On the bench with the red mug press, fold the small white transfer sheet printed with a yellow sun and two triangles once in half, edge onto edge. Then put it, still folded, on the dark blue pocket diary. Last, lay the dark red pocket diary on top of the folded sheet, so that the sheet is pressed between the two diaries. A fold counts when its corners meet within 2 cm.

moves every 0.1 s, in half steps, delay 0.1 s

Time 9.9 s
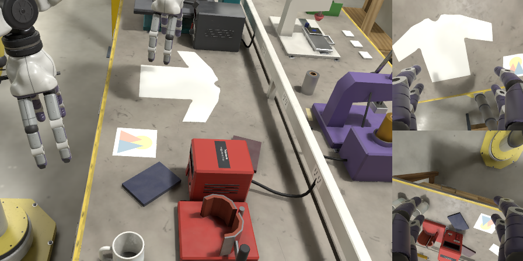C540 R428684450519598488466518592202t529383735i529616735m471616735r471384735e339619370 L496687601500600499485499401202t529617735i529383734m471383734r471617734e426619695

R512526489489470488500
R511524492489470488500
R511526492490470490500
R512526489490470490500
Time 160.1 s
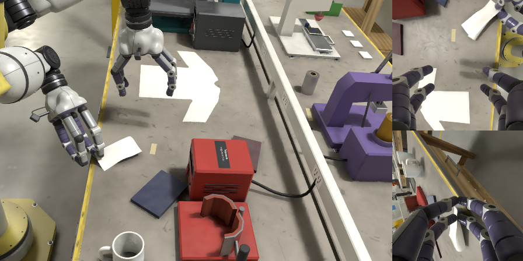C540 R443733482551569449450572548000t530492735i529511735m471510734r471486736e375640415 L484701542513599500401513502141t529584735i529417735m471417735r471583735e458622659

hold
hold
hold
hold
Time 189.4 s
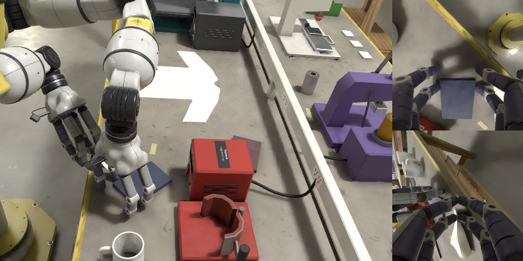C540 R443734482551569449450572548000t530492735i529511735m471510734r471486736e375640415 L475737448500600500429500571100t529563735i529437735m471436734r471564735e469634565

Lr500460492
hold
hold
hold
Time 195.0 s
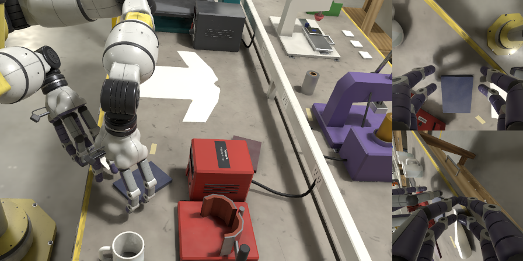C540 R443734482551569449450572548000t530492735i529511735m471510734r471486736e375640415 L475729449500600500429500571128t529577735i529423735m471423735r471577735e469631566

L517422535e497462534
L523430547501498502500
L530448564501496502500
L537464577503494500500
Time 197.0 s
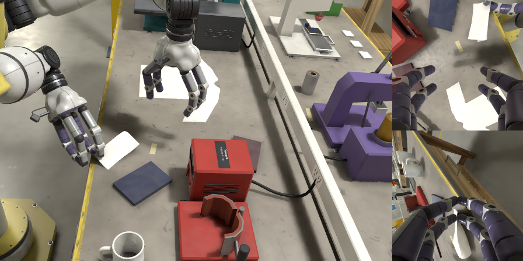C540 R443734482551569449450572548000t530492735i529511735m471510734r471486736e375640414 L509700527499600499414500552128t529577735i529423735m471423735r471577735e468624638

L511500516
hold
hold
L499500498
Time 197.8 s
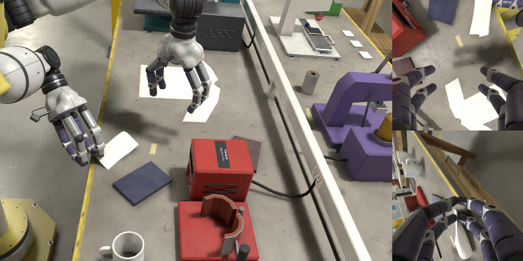C540 R443733482551569449450572548000t530492735i529511735m471510734r471486736e375640415 L511700531499600500413500550128t529577735i529423735m471423735r471577735e467625640

R499462498e486458498
R500450497502500503500e479430505 Le497496500
R499446496502500503500
R503446490505500504500
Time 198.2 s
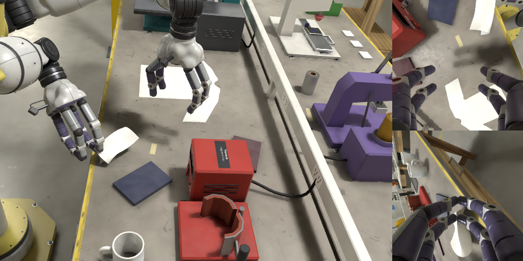C540 R443725481551570450449571549000t530492735i529511735m471510734r471486736e372632414 L511700531499600500413499550128t529577735i529423735m471423735r471577735e467625640

R506450484505502504500e481472477
R509450481505502504500
R512454482503500505500
R514460475503500505500
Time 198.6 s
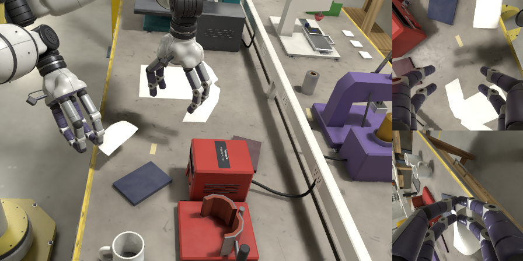C540 R444714479548573452447568551000t530492735i529511735m471510734r471486736e368625410 L511700531499600500413499550128t529577735i529423735m471423735r471577735e467625640

R525472466502500503500
R531482464504500502500
R527488469
R518492477501500502500
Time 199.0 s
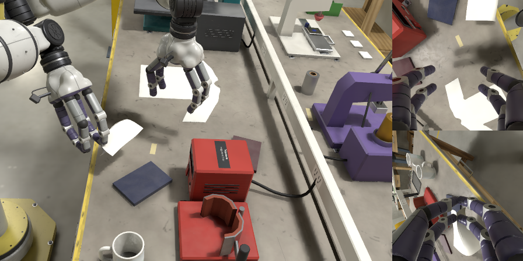C540 R449709472546576454445565553000t530492735i529511735m471510734r471486736e365623404 L511700531499600500413500550128t529577735i529423735m471423735r471577735e467625640

R509496489500500500500
R504498495
hold
hold
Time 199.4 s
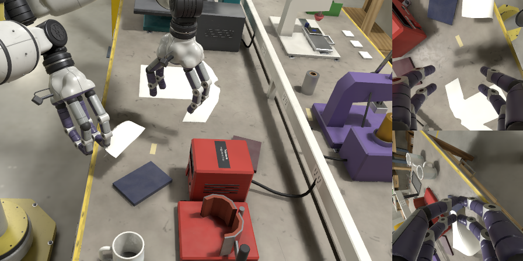C540 R451708469545577455445564553000t530492735i529511735m471510734r471486736e364624402 L511700531499600500413500550128t529577735i529423735m471423735r471577735e467625640

R498500501
hold
hold
hold
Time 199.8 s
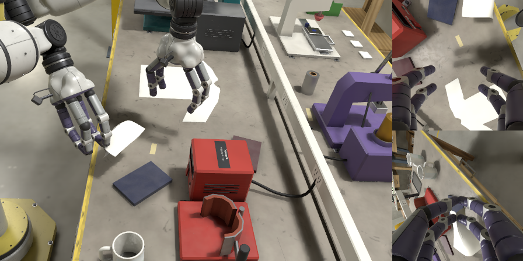C540 R451708469546577455445564553000t530492735i529511735m471510734r471486736e364624402 L511700531499600500413500550128t529577735i529423735m471423735r471577735e467625640

hold
hold
hold
hold
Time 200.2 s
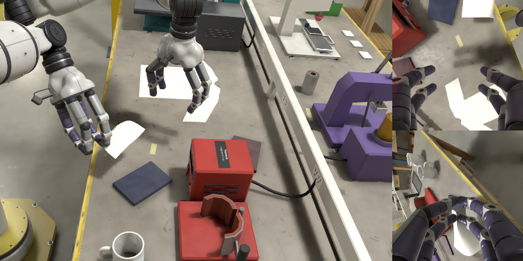C540 R451708469546577455445564553000t530492735i529511735m471510734r471486736e364624402 L511700531499600500413500550128t529577735i529423735m471423735r471577735e467625640

hold
hold
hold
hold
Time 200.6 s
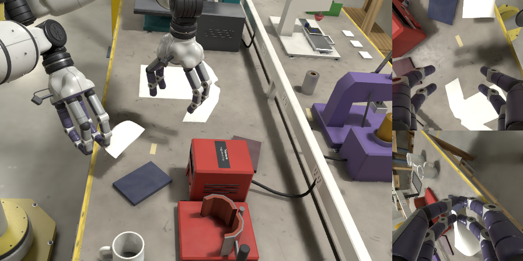C540 R451708469546577455445564553000t530492735i529511735m471510734r471486736e364624402 L511700531499600500413500550128t529577735i529423735m471423735r471577735e467625640

hold
hold
hold
hold
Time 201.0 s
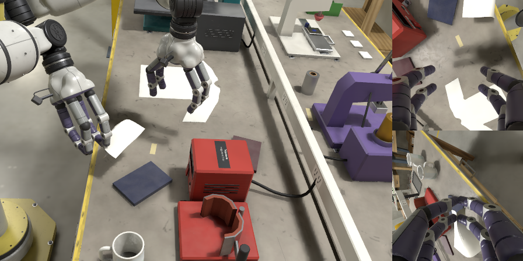C540 R451708469546577455445564553000t530492735i529511735m471510734r471486736e364624402 L511700531499600500413500550128t529577735i529423735m471423735r471577735e467625640

hold
hold
hold
hold
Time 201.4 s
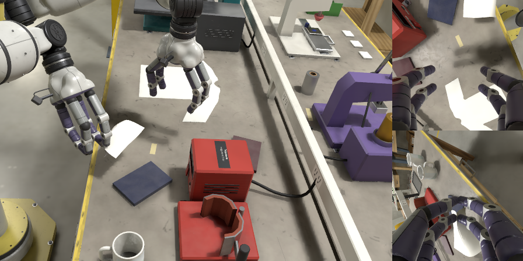C540 R451708469546577455445564553000t530492735i529511735m471510734r471486736e364624402 L511700531499600500413500550128t529577735i529423735m471423735r471577735e467625640

hold
hold
hold
hold
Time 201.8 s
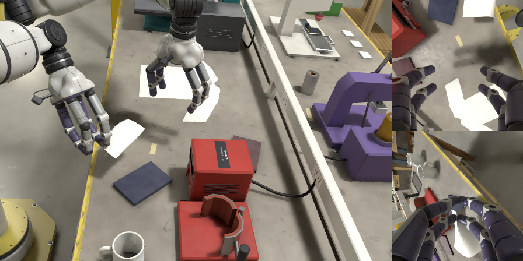C540 R451708469546577455445564553000t530492735i529511735m471510734r471486736e364624402 L511700531499600500413500550128t529577735i529423735m471423735r471577735e467625640

hold
hold
hold
hold
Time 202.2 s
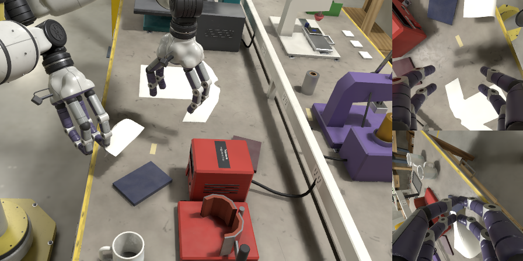C540 R451708469546577455445564553000t530492735i529511735m471510734r471486736e364624402 L511700531499600500413500550128t529577735i529423735m471423735r471577735e467625640

hold
hold
hold
hold
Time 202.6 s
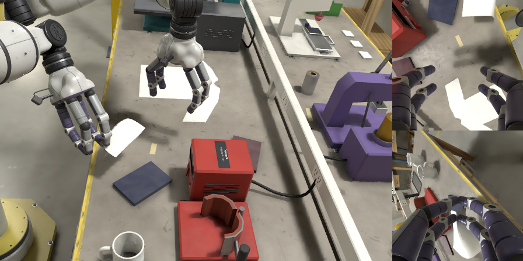C540 R451708469546577455445564553000t530492735i529511735m471510734r471486736e364624402 L511700531499600500413500550128t529577735i529423735m471423735r471577735e467625640

hold
hold
hold
R509500491 L504504512
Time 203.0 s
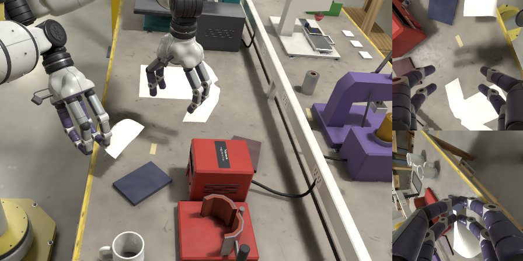C540 R451708469546577455445564553000t530492735i529511735m471510734r471486736e364624402 L511700531499600500413500550128t529577735i529423735m471423735r471577735e467625640

R517500483 L511508526500498500500
R529500472 L520510542500494500500
R535500466 L521512551500494500500
R538500461 L522512556500494500500
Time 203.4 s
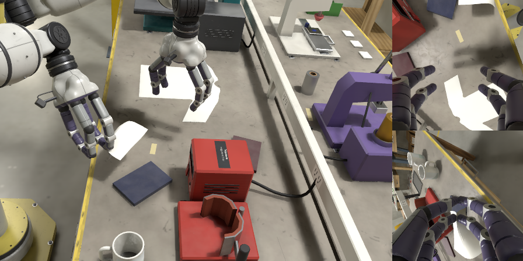C540 R455708465545577455445564553000t530492735i529511735m471509734r471486736e364624401 L514701537500600500412500547128t529577735i529423735m471423735r471577735e466627644

R537500462 L523514554500494500500e490512539
R537498459 L523512554500494500500
R537498459 L523512554500494500500
R537500462 L521512554503492500500
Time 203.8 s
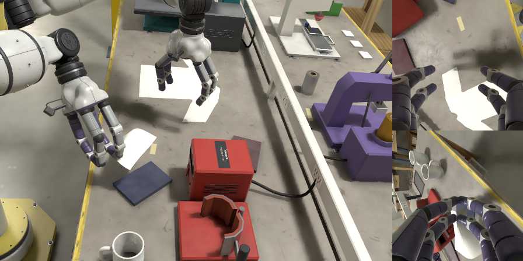C540 R463708457545577455445564553000t530492735i529511735m471509734r471486736e363626397 L518704549499600499410500544128t529577735i529423735m471423735r471577735e464630653

R537500462 L523514557503492500500
R530500469 L522514553502494499500e487512531
R520500476e495500493 L522512553502494499500
L519508541
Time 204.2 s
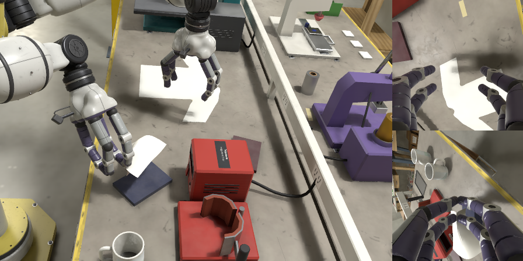C540 R470708450545577455444564554000t530492735i529511735m471509734r471486736e362628395 L523707560499600500408499539128t529577735i529423735m471423735r471577735e462634660

R503498498 L515506528502496499500
L508504514
hold
hold
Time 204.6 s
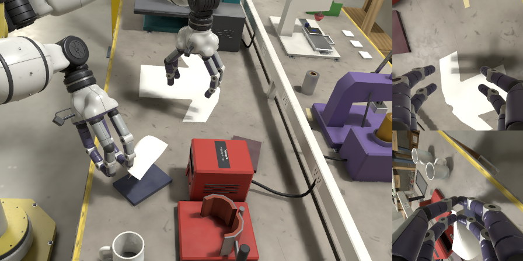C540 R471708449546577455445564553000t530492735i529511735m471509734r471486736e362627394 L526708566499600500407500537128t529577735i529423735m471423735r471577735e461636664

hold
L500500500500500500500
hold
hold
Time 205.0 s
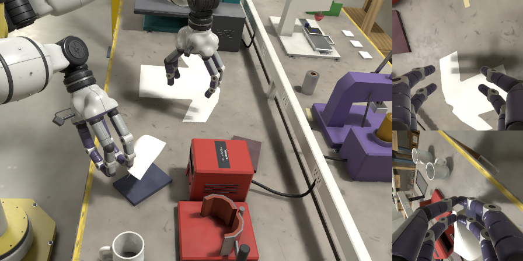C540 R471708449546577455445564553000t530492735i529511735m471509734r471486736e362627394 L526708566500600500407500537128t529577735i529423735m471423735r471577735e461635664

hold
hold
hold
hold
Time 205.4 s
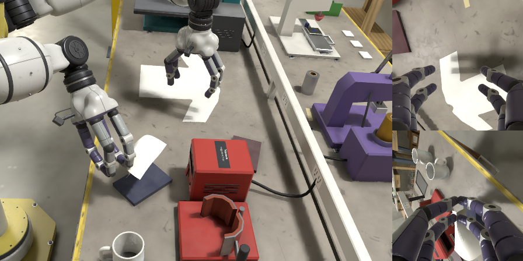C540 R471708449546577455445564553000t530492735i529511735m471509734r471486736e362627395 L526708566500600500407500537128t529577735i529423735m471423735r471577735e461636664

hold
hold
hold
hold
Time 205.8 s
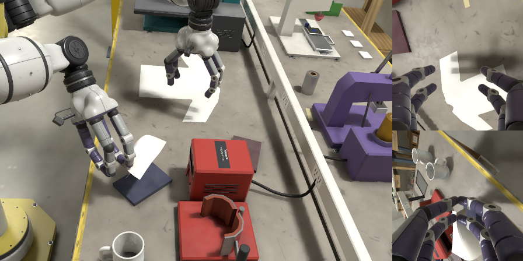C540 R471708449546577455445564553000t530492735i529511735m471509734r471486736e362627395 L525708566500600500407500537128t529577735i529423735m471423735r471577735e461636664

hold
hold
hold
hold
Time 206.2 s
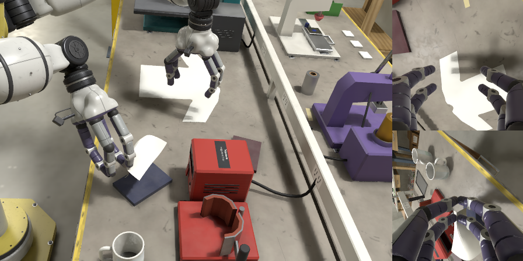C540 R471708449546577455445564553000t530492735i529511735m471509734r471486736e362627394 L525708566500600500407500537128t529577735i529423735m471423735r471577735e461636664

hold
hold
hold
hold
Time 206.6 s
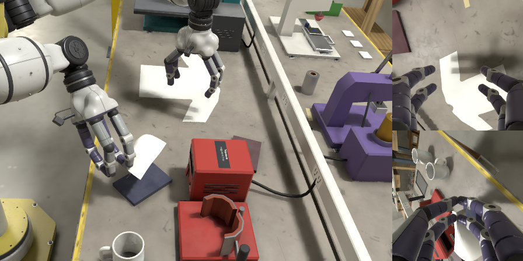C540 R471708449546577455445564553000t530492735i529511735m471509734r471486736e362627394 L525708566500600500407500537128t529577735i529423735m471423735r471577735e461636664

hold
hold
hold
hold
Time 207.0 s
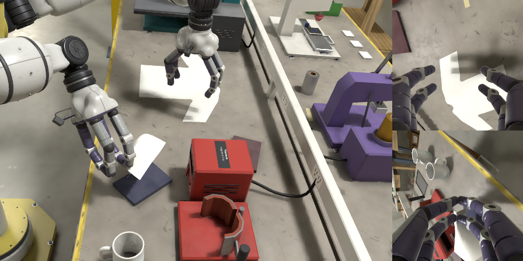C540 R471708449546577455445564553000t530492735i529511735m471509734r471486736e362627395 L525708566500600500407500537128t529577735i529423735m471423735r471577735e461636664

hold
hold
Rm500466482
hold
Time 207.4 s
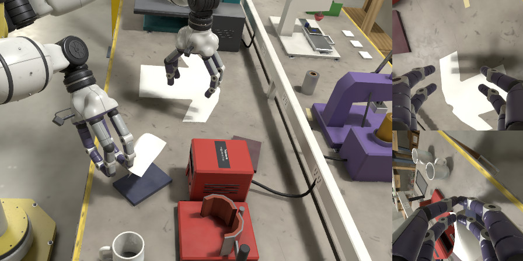C540 R471708449546577455445564553000t530492735i529511735m471509734r471486736e362627395 L525708566500600500407500537128t529577735i529423735m471423735r471577735e461636664

hold
hold
hold
hold
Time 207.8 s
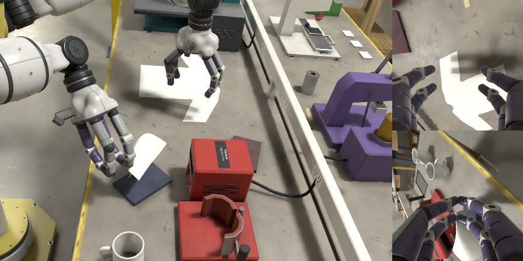C540 R471708449546577455445564553000t530492735i529511735m471509734r471486736e362627394 L525708566500600500407500537128t529577735i529423735m471423735r471577735e461636664

hold
hold
hold
hold
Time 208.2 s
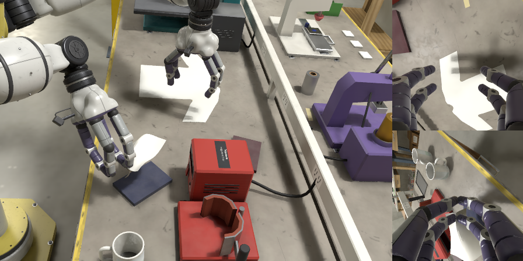C540 R471708449546577455445564553000t530492735i529511735m471509734r471486736e362627394 L525708566500600500407500537128t529577735i529423735m471423735r471577735e461636664

hold
hold
hold
hold
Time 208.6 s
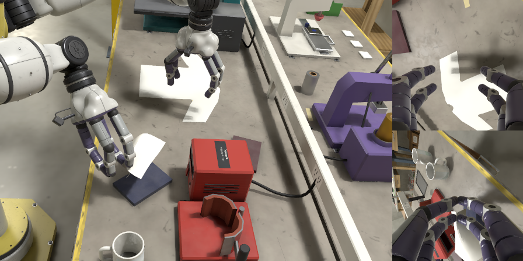C540 R471708449546577455445564553000t530492735i529511735m471509734r471486736e362627394 L525708566500600500407500537128t529577735i529423735m471423735r471577735e461636664

hold
hold
L490494485494502499500t500508500i500491500m500492500r500508500
L479486471486504498500t500519500i500481500m500481500r500519500
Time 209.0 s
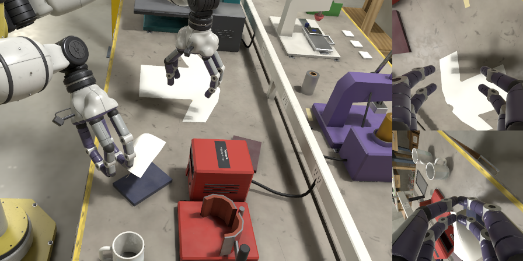C540 R471708449546577455445564553000t530492735i529511735m471509734r471486736e362627394 L525707564500600499407500538132t529579735i529421735m471421735r471578735e460636664

L468476454478508496500t500518500
L460468443472510495500t500512500
L456468438469510495500t500504500e480514538
L457468439468510496500t500501500
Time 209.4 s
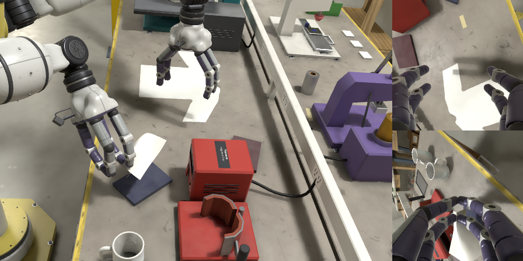C540 R471708449546577455445564553000t530492735i529511735m471509734r471486736e362627394 L519702554503599484410509542167t529597735i529405735m471405735r471595735e459638668

L456468438465510495500t500499500
L456466438465512495500i500499500
L458468437466512497500e483520534
L460472435467510499500
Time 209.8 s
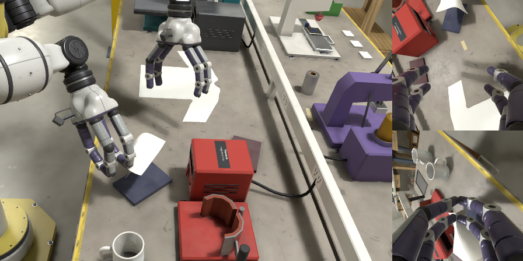C540 R471708449546577455445564553000t530492735i529511735m471509734r471485736e362627394 L509694538506592461414525545167t529596735i529404735m471405735r471595735e454642676

L459482431472510498500
L458494429476508497500
L458500427476506497500e500510503
L457502425477506499500
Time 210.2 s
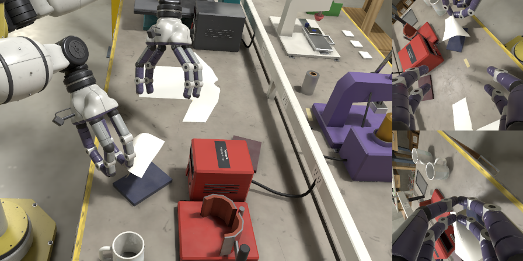C540 R471708449546577455445564553000t530492735i529511735m471509734r471485736e362628395 L500692523506584446417534544167t529596735i529404735m471404735r471595735e454643677

L458502429479508498500
L458504429479508498500
L461504430479508498500e507508493
L459502428479506498500
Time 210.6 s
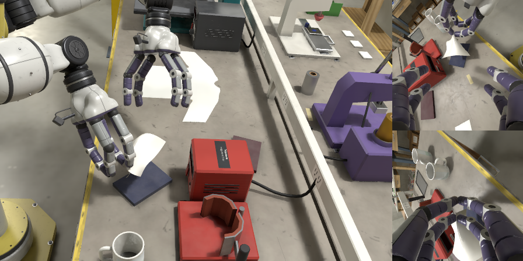C540 R471708449546577455445564553000t530492735i529511735m471509734r471485736e362628395 L493692509505577437420541543167t529596735i529404735m471404735r471595735e456644675

L458502427479506498500
L458504429480506497500
L467502443483506497500e510502486
L477500460487504499500
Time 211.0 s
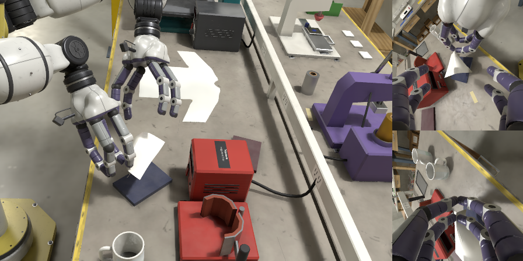C540 R471708449545577455445564553000t530492735i529511735m471508733r471485736e362628395 L485692493505569428422548541167t529596735i529404735m471404735r471595735e459645670

L489498481
L497502495496502501500
hold
hold
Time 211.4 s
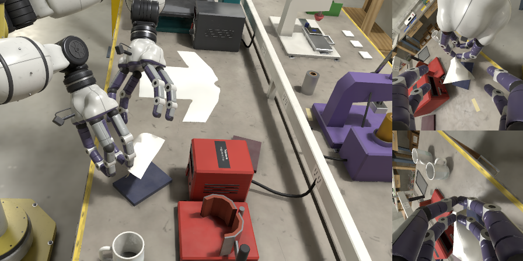C540 R471708449546577455445564553000t530492735i529511735m471508733r471485736e362628395 L483692489504566425423550540167t529596735i529404735m471404735r471595735e460644669

hold
hold
hold
hold
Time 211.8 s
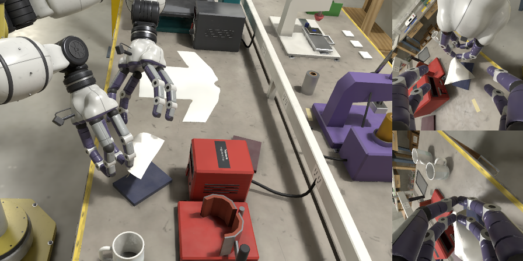C540 R471708449546577455445564553000t530492735i529511735m471508733r471485736e362628394 L483692489504566425423550540167t529596735i529404735m471404735r471595735e460645669

hold
hold
hold
hold
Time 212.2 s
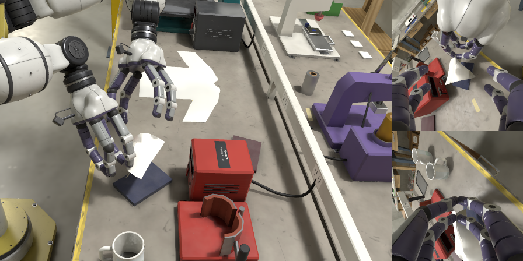C540 R471708449546577455445564553000t530492735i529511735m471508733r471485736e362628394 L483692489504566425423550540167t529596735i529404735m471404735r471595735e460645669

hold
hold
hold
hold
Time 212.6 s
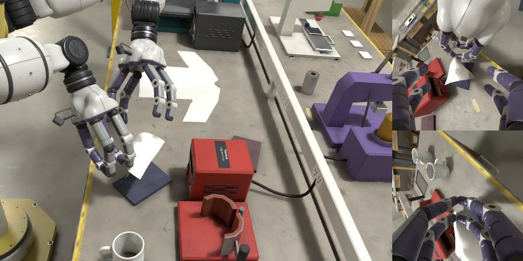C540 R471708449546577455445564553000t530492735i529511735m471508733r471485737e362628394 L483692489504566425423550540167t529596735i529404735m471404735r471595735e460645669

hold
hold
hold
hold
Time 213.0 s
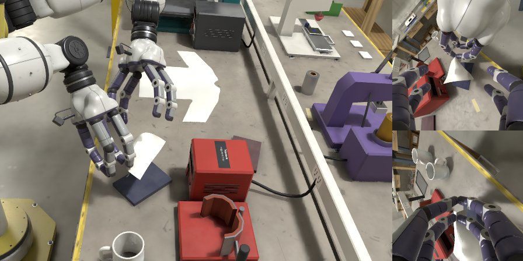C540 R471708449546577455445564553000t530492735i529511735m471508733r471485737e362628394 L483692489504566425423550540167t529596735i529404735m471404735r471595735e460645669

hold
hold
hold
hold
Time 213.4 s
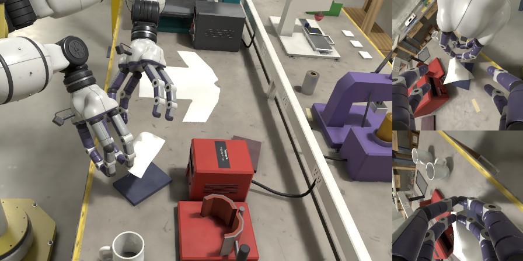C540 R471708449546577455445564553000t530492735i529511735m471508733r471485737e362628394 L483692489504566425423550540167t529596735i529404735m471404735r471595735e460645669

hold
hold
hold
hold
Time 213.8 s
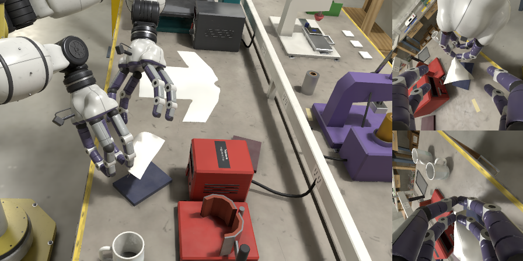C540 R471708449546577455445564553000t530492735i529511735m471508733r471485737e362628394 L483692489504566425423550540167t529596735i529404735m471404735r471595735e460645669

hold
hold
hold
hold
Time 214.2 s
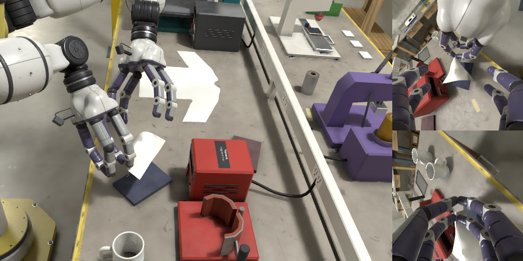C540 R471708449546577455445564553000t530492735i529511735m471508733r471485737e362628394 L483692489504566425423550540167t529596735i529404735m471404735r471595735e460645669

hold
hold
hold
hold
